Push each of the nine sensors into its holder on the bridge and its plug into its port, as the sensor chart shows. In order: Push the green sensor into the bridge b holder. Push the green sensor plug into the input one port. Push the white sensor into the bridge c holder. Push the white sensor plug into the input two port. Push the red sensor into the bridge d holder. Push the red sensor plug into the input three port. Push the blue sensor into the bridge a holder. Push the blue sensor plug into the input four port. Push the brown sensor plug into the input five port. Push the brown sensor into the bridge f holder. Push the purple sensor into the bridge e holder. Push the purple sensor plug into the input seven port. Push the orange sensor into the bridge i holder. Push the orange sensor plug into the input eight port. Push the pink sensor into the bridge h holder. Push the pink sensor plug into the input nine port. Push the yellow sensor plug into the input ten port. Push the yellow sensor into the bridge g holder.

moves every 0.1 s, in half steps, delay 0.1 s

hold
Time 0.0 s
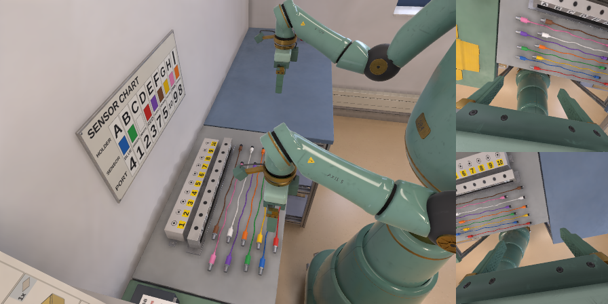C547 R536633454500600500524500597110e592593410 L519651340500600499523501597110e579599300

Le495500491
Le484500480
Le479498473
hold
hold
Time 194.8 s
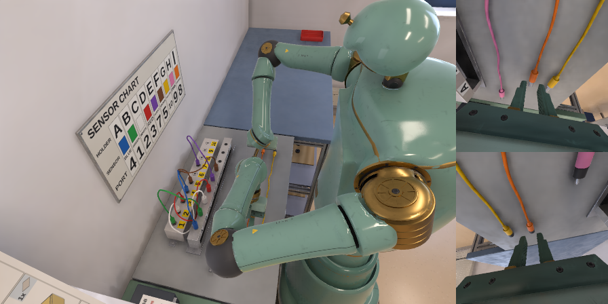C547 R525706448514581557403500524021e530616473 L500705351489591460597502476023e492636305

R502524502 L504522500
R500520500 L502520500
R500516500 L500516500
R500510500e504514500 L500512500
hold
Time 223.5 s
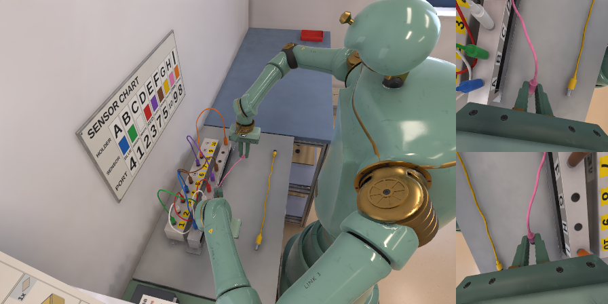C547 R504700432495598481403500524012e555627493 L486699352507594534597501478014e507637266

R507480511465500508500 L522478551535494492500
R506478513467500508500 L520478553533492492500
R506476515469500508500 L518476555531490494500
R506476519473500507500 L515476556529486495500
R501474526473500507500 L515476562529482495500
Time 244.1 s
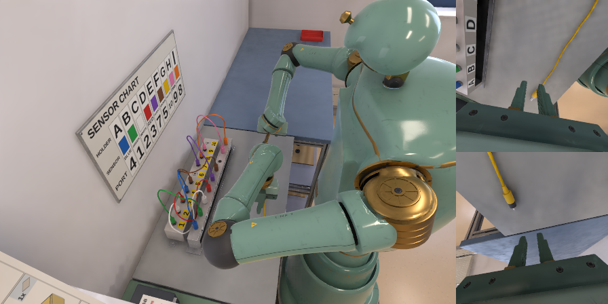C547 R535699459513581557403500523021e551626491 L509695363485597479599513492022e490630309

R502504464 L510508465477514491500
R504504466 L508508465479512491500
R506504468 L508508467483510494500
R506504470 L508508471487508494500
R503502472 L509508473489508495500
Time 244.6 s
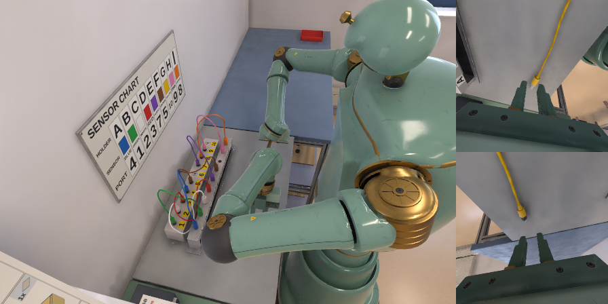C547 R536700451513581557403500523021e543627484 L511697355489593464598504480022e489629310

R501502476 L507508475490504497500
R502502480 L507508477494502499500
R504500484 L504506480496502500500e504510484
R503500490 L504506480
L504504486
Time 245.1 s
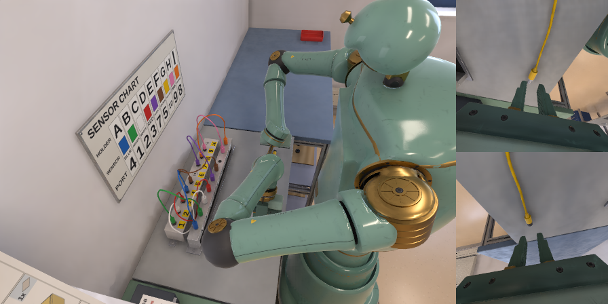C547 R537700446513581557403500523021e539628481 L512699349489591460597501477022e490630307

hold
hold
R500504498 L498504500500500500503
R500508498 L498508498
R500516498e504520497 L498514496
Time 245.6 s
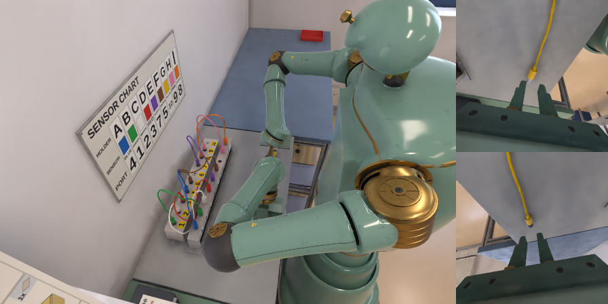C547 R537701446513581557403500523021e539629480 L512701348489591460597501477025e490631306

R502520498 L500520496
R502524496 L500524496
R500526496500500500500 L500524496
R500526496 L501524494
R502522496 L499524494
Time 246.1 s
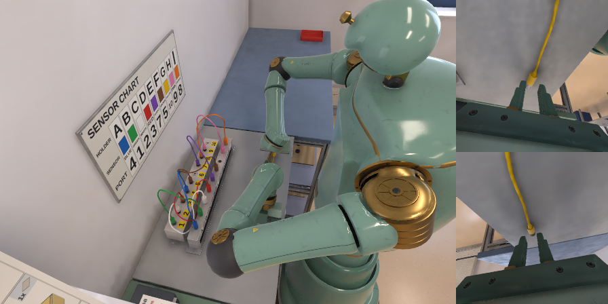C547 R537708445514581557403500523021e541635479 L512707347489591460597501477025e492636305

R500516498 L498518498
R500510498 L500512500
L500506500
R500502500
R500500500
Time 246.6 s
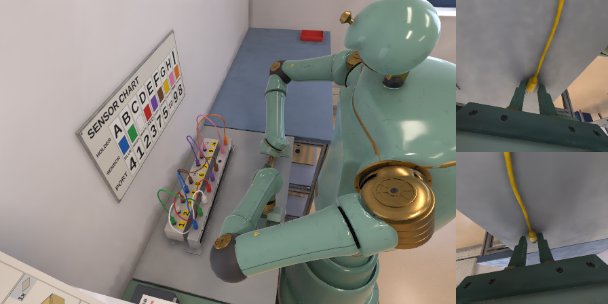C547 R537711444514581557403500523021e541637478 L512710346489591460597501477025e493638304

hold
R500498500500502500479 L500498500500500500475
hold
hold
hold
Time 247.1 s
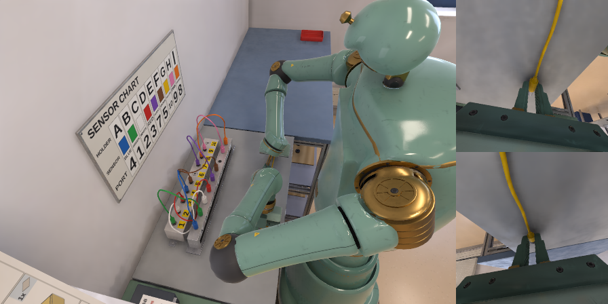C547 R537711445514581557403500524012e541636478 L511710346489591460597501477014e493638304

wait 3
Le493484511
Le486470518
R500496500 L502496502
R500492498 L502492502
R500490498496500502500 L502488504504500498500
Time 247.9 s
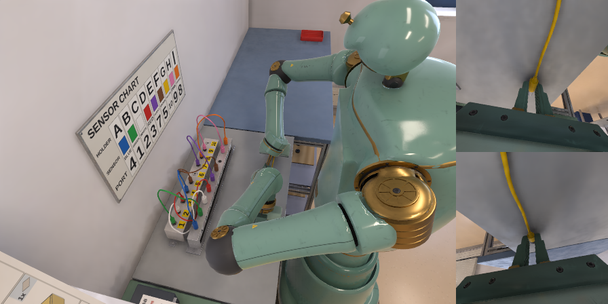C547 R537710444514581557403500524012e541636478 L512709347489591460597501477014e491634307

R500490498492498503500 L499488506508500497500
R502490500488500503500 L501488508512500497500
R500490500483500504500e539502531 L503490510517500496500
R500490502479500506500 L503490512523500495500
R500490502473500507500 L503490512527500493500
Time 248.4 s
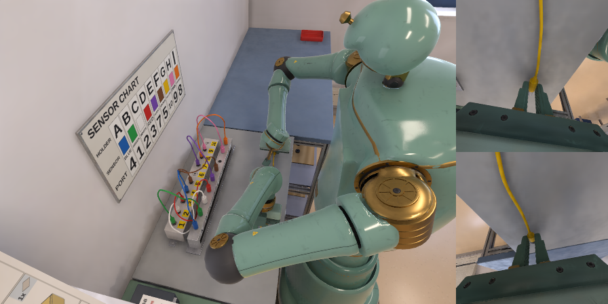C547 R536707444512588546403500524012e548636485 L512706349492596472597501477014e492634299

R500490502471500509500 L503492512529500491500
R498488502469500508500 L502492516531500492500
R498488502467500508500 L504490519533500492500
R498486500467500508500 L504486519533500492500
R498486500469500508500 L503486523533500492500
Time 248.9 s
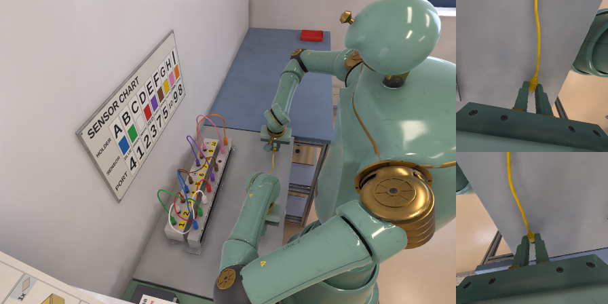C547 R536704444505598519403501524012e566633496 L512704353500600500597500477014e497637284

R498486500467500508500 L505484527533500492500
R496484500467500510500 L506482531533500492500
R494482499465500510500 L506480533535500492500
R492480499465500510500 L506480535537498490500
R492480501463500510500 L507480539537498490500
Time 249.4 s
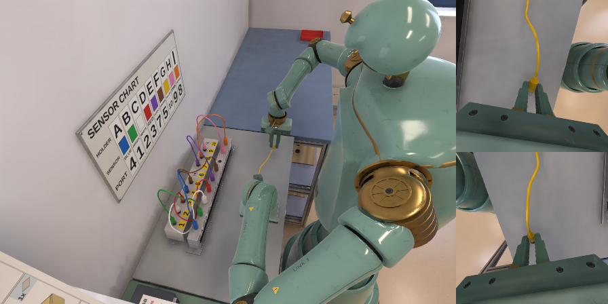C547 R534700444498599488403500523012e582626503 L513699362507595531597500478014e503639273

R492478501465500510500 L507480543535496492500
R490478503467502508500 L505478543533494492500
R486478502469502508500 L503478543533490492500
R483476504471500509500 L499478540531488494500
R479474509471500507500 L497476542529484495500
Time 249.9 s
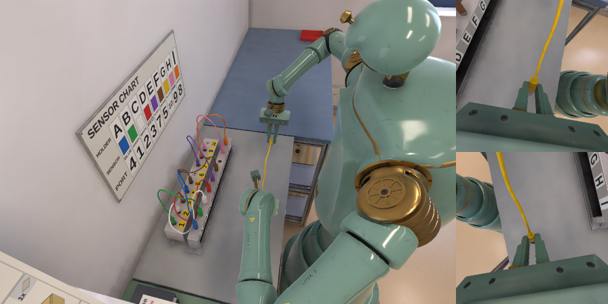C547 R531694444490591460403500524012e593619505 L514694373509581558599500484014e509643269

R472472515471502507500 L495474544529480495500
R466470518473502507500 L490472547529478497500
R461466521473502509500 L486470549528476499500
R457464525473502509500 L482470548528474499500
R456466529475502507500 L480472548528472501500
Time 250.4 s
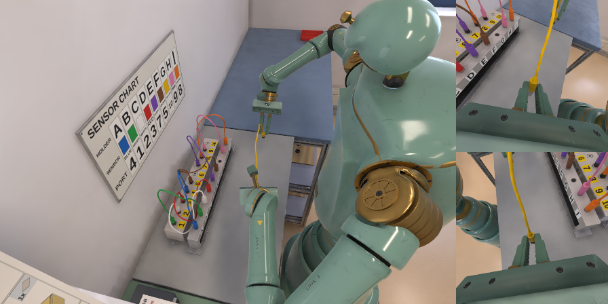C547 R521686449484577438403500525012e595618505 L511686385497564577600500504014e514651270

R454468529475500507500 L476474547526470503500
R452472528477502507500 L476474545524468503500
R450476528481502506500 L477476543520468504500
R448478526485502504500 L479480542516468504500
R449482522490502503500 L481484540512466503500
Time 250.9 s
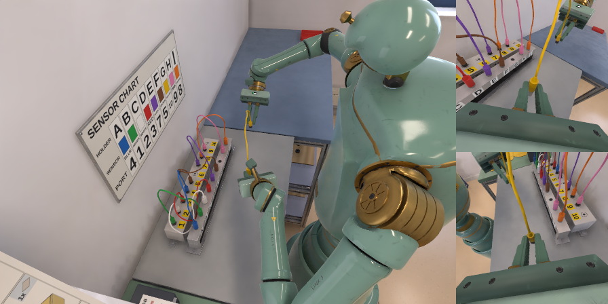C547 R508678457480563425404500526012e588622504 L504680396473547584595500531014e524666279

R451490518494502501500 L486490535508466503500
R452494512496502502500 L488494529506466503500
R449498508498502502500 L491496525502468502500
R445500503 L491496525500468500500
R442502499500502500500 L493498525500470500500
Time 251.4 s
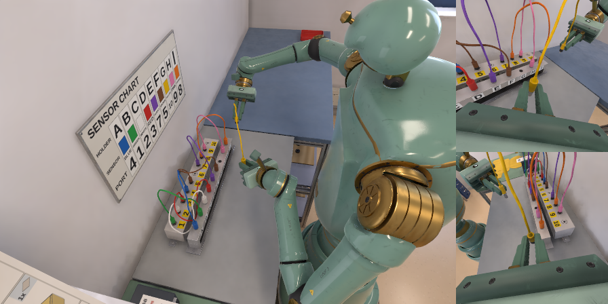C547 R494677460478560423404500527012e577627502 L501678404449543574582499557014e538679296

R440502497500504500500e446508483 L493498525500472500500
R440502495 L493496523500474502500
R440500493e448518478 L493498523500476502500e531512556
R445502491 L495500522500478500500
R449502488500502500500 L494498519502480500500
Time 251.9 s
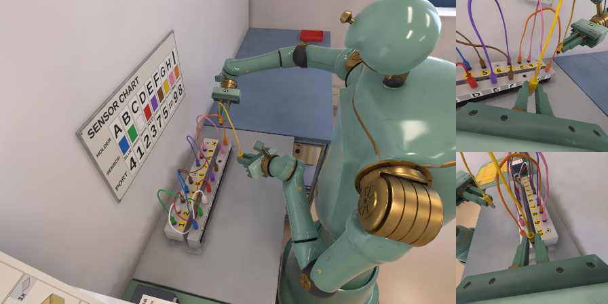C547 R479678458477559423404501529012e562631496 L499678410433543561567500574014e548683312

R457500487e463518475 L496498518502484500500
R467502488 L498498514500488500500
R475504487500502502500 L499498512500490500500
R481504488 L497498512500492500500
R490506487 L499500510500494500500
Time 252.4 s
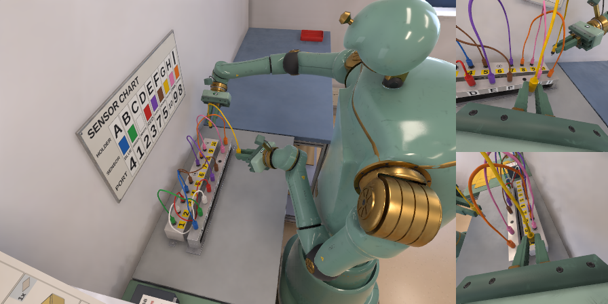C547 R470679455476559423405500530012e554634490 L498678414427543553558499581014e553684321

R494508487 L499500508500496500500
R493512489 L500500504500496500500
R493516489 L500498502
R495518489 L502500502500498502500
R495518489 L502502502500498502500
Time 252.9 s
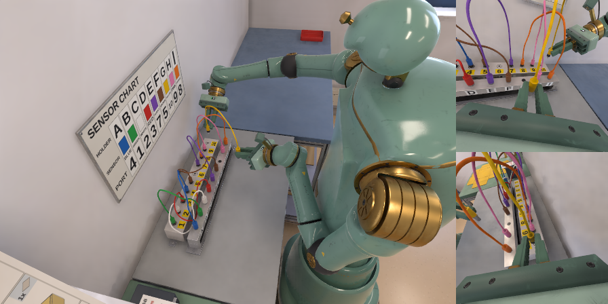C547 R468682452476559423405500530012e552636488 L498678416425542551556500583014e554683323

R495518489 L502502502500498500500
R497518490
R497518492 L500502500500498500500
R497518492
R499518492 L502500502
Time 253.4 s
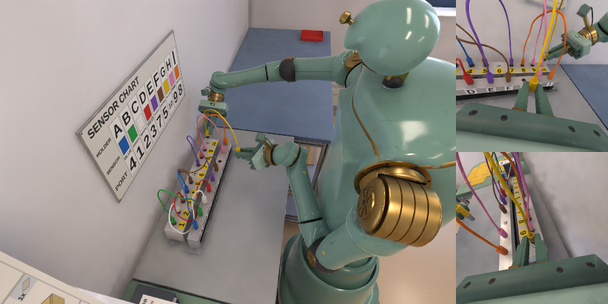C547 R467687450476559423405500530012e551638486 L498679416424542549554500584014e554683324

R501512494
R500506498 L502500500
hold
hold
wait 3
R502496498
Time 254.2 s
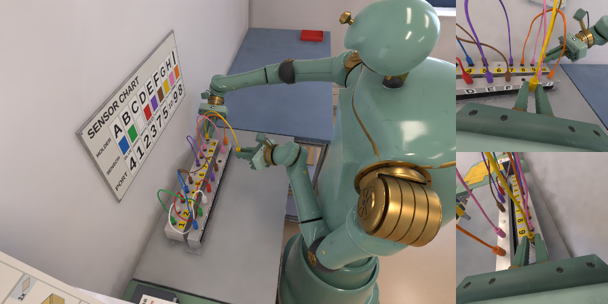C547 R467689449476559423405500530012e550639485 L498679416424542549554500584014e554683324

hold
hold
hold
R500502500
R500504500
R500506502
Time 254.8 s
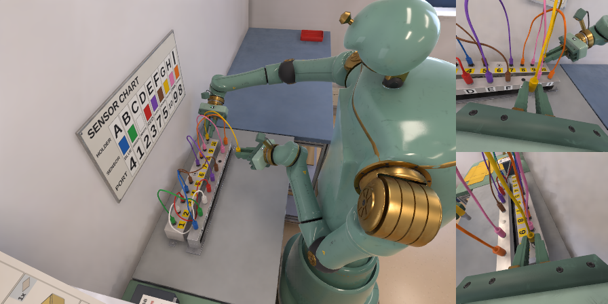C547 R467690449476559423405500530012e550640485 L498679416424542549554500584014e554683324

R500508502
R500508500
R500506498
R500506500
R500508500e499512490
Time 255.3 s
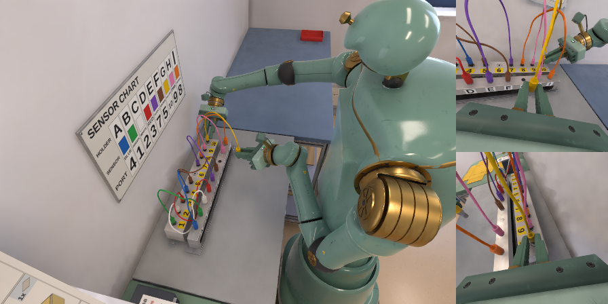C547 R467692449476559423405500530012e550640484 L498679416424542549554500584014e554683324

R500508500
R500508500
R500510500
R502512500
R500514500
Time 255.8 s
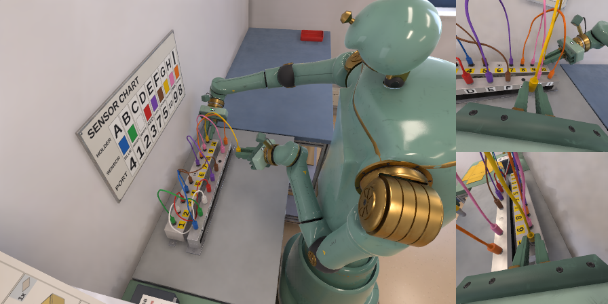C547 R467693449476558422405500530012e550642482 L498679416424542549554500584014e554683324

R500518500
R500518500
R500516500
R500518500
R500522500
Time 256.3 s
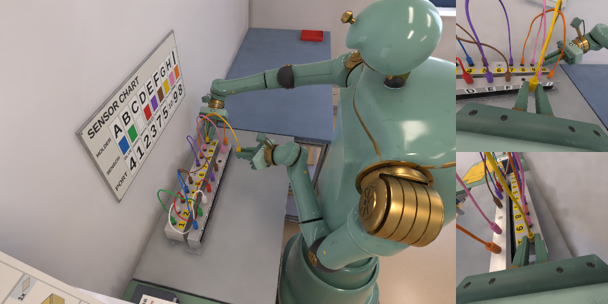C547 R467694449476557422404500530012e549643481 L498679416424542549554500584014e554683324

R498502500500500500500
R500502500502500498500
hold
hold
hold
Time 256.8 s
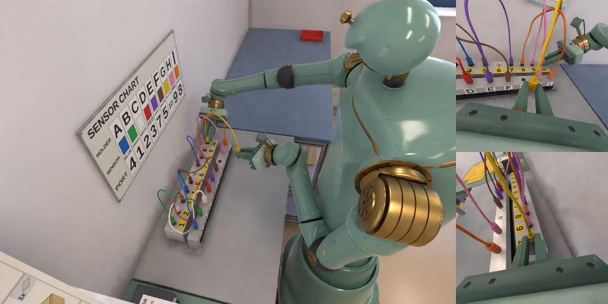C547 R467694449476558422404500529012e549643482 L498679416424542549554500584014e554683324

hold
R500498498504502498500
R500496498
hold
hold
hold
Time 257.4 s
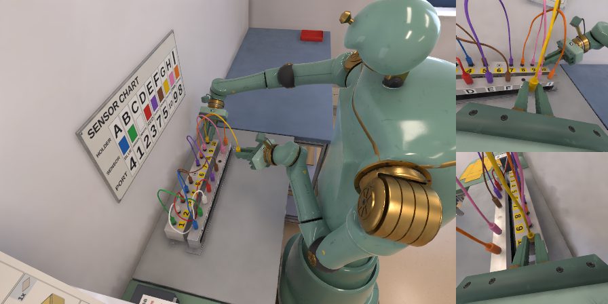C547 R467694449476559423405500530012e550642482 L498679416424542549554500584014e554683324

R500496498498500500514
R500496498498500500512
hold
hold
R503494506
R506486515
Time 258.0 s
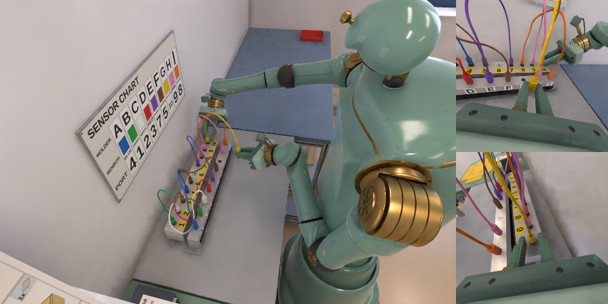C547 R467693449476559423405501530024e550642482 L498679416424542549554500584014e554683324

R508478521
R509474525
R511474528502502500500 L498502502
R512476530502504500500 L494506503
R516480534504506498500 L491508505
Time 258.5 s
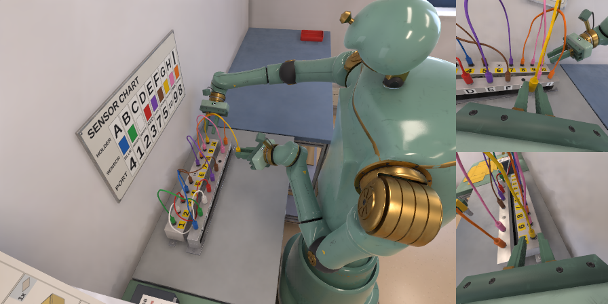C547 R469688455475560424405500532024e553639487 L497680417424542549554500584014e554683324

R520482537504508497500 L489508505
R526482537506510497500 L485508506500498500500
R531486540506512497500 L483510506
R535488543506512497526 L481512506
R537488541507512495500 L481512506500498500500
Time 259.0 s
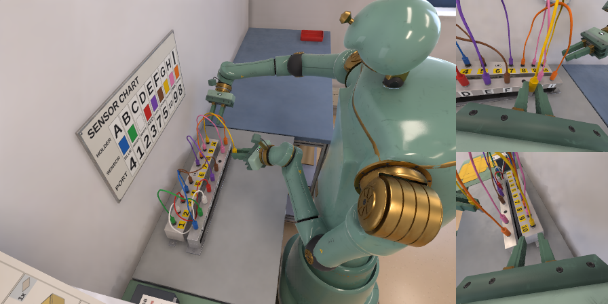C547 R475684466470564429408501540024e564635495 L493682418424542549554500584014e552682325

R540486539507512495500 L481510506
R542486535507512495500e551470526 L481510506
R543488529506512497500 L481508506
R543486527506512497500 L479508506500498500500
R543488525507510495500 L479508506
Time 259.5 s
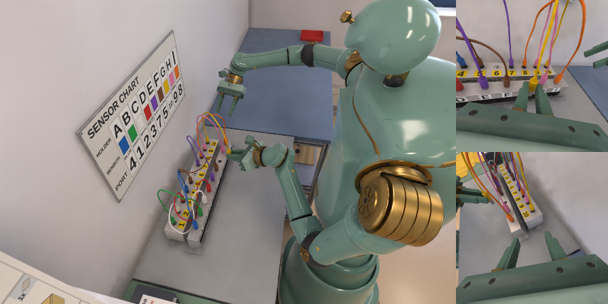C547 R486680475464570438414501551050e578628501 L488685420423542548553500585014e549681327

R543488523506510497500 L479506504
R544490519506512497500 L481506504
R542488519506510497500 L483506504
R540488517504508497500 L483504504500498500500e483496504
R538490515504506497500 L485502504
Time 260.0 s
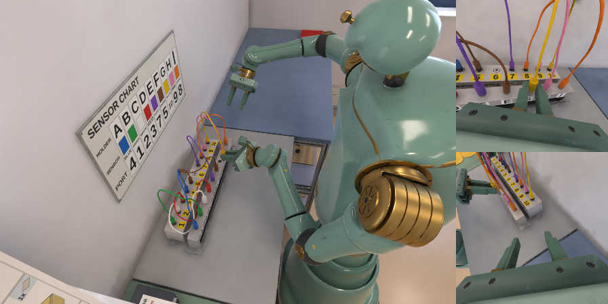C547 R496677482461574446419500559050e590621505 L483687421423542547552500585014e545680328

R537490513502506498500 L488502503
R533492510502504498500 L490500503
R522494505 L492498501
R510496501 L496500502
hold
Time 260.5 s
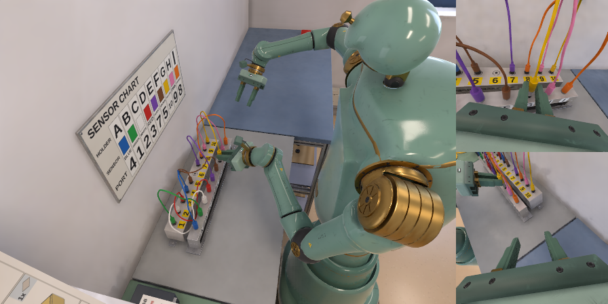C547 R504676484460576449422500562050e597616505 L480688422422542547551500586014e543680329

hold
hold
L502500498
L502504498
L500508498
L500510498
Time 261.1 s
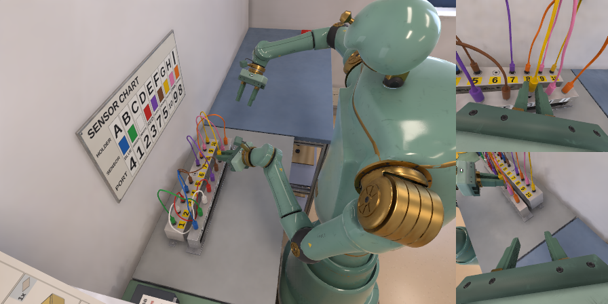C547 R504676484460576449422500562050e597616505 L480689422422542547551500586014e543680329

L500508498
L502508498
L502508498
L500510498
L502510498
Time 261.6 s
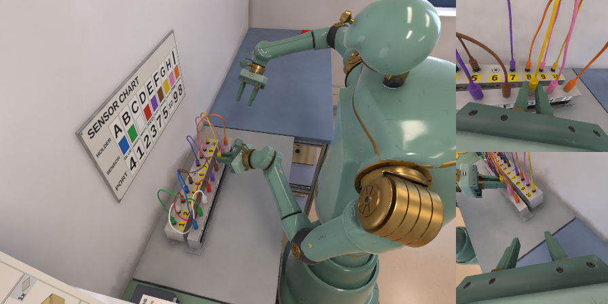C547 R504676484460576449422500562050e597616505 L480691422422542547551500586014e543680328

L502512498
L502512498
L502512498
L502514498
R500500500 L502516500
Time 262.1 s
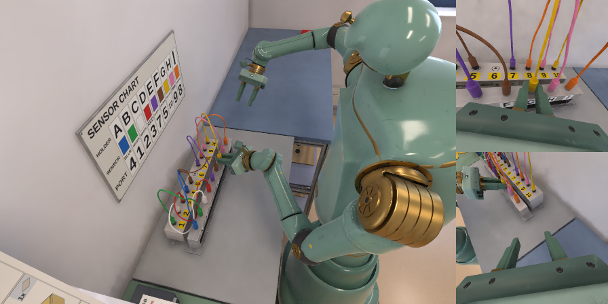C547 R504675484460576449422500562050e597616505 L480692422422541547551500586014e544680328

L500520500
L500518500
L500518500
L500522500
L500500500500500500500
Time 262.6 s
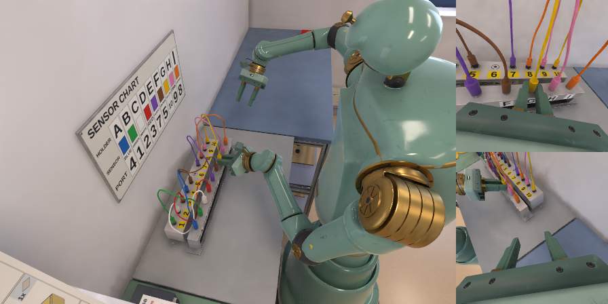C547 R504675484460576449422500562050e597616505 L480694422421540547551500586014e544680328

L500500500498500498500
hold
hold
hold
hold
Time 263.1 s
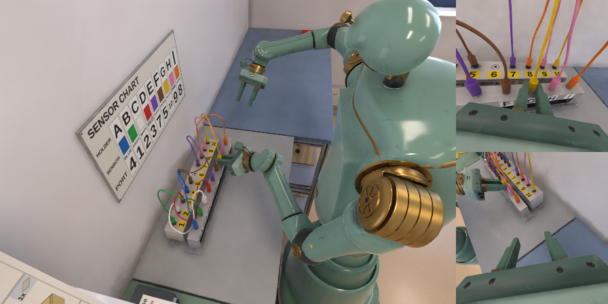C547 R504676484460576449422500562050e597616505 L480694422422541546551500586014e544680328

L500498500500502498500
L500496500
hold
hold
L500496500500500500500
hold
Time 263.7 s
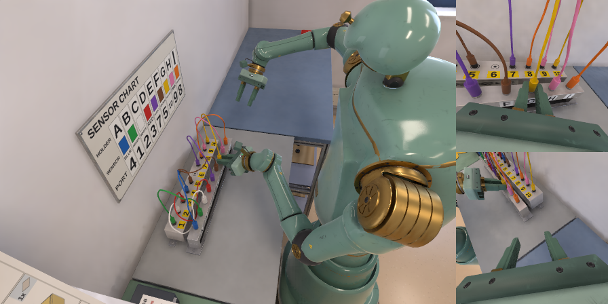C547 R504676484460576449422500562050e597616505 L480694422423542547552500586014e544680328

hold
L500498500
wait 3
L500498500500500500515
L500498500500500500512
hold
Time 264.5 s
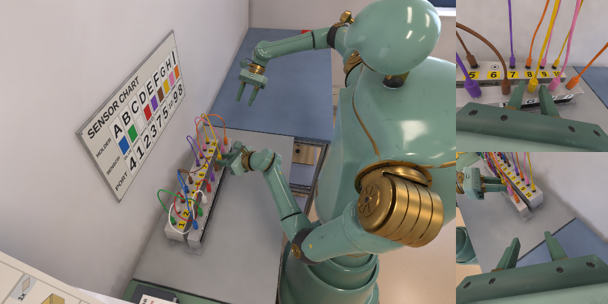C547 R504676484460576449422500562050e597616505 L480693422423543547552499586027e544680328

L502502498
L504498497
L511492495
L515486492
L519482490
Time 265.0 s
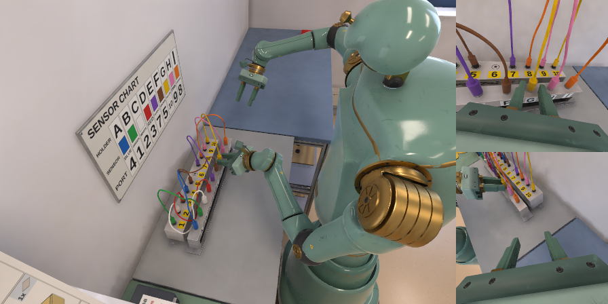C547 R504676484460576449422500562050e597616505 L481692421423543547552500586026e545681327

L522482487
L524482483
L525484479
L525484479498502500500
L525484475498506498514
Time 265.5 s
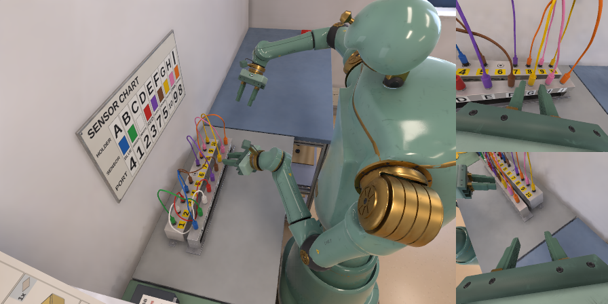C547 R504676484460576449422500562050e597616505 L488687417423543547552500585026e550682324

L524484471498506498500
L524486465497506496530e506506465
L525488459497506496500
L524488455498506498531
L520490454498504498500
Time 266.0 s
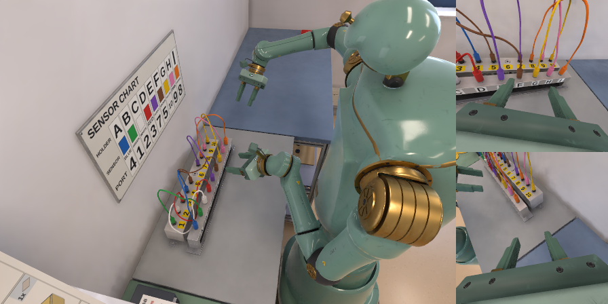C547 R504676484460576449422500562050e597616505 L494684407427546551557500582099e553684314

L515492462498504498500e491500461
L507496479e448490465
Le415480471
Le404470480
Le403464486
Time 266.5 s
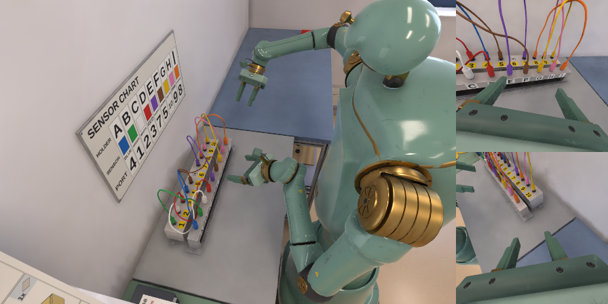C547 R504676484460576449422500562050e597616505 L496683402429547552559500581100e539680305

L500500500e406458493
Le410454497
Le413448503
Le416442508
Le422436515
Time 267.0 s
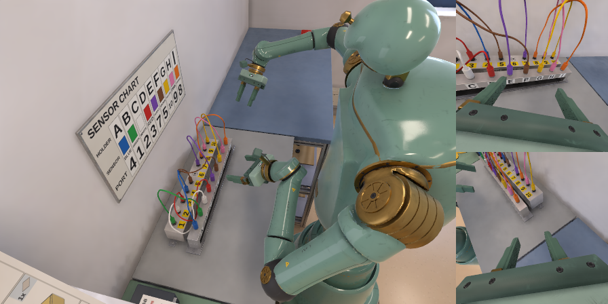C547 R504676484460576449422500562050e597616505 L496683402429547552559500581100e516668305

Le425432519
Le432430526
L500500498498502498510e438428527
L506496483e461448505
L512494467496504498500
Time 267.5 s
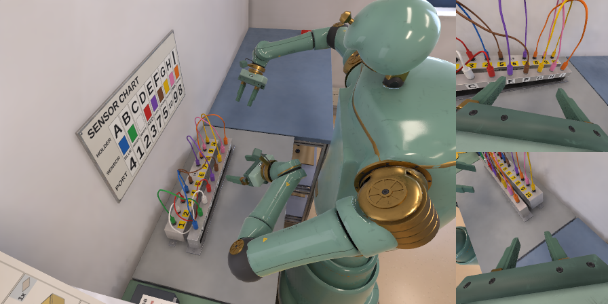C547 R504676484460576449422500562050e597616505 L497683401429548552559500580110e500651309

L517492462498504496500
L514496465498504496500
L509498479
L503498492
hold
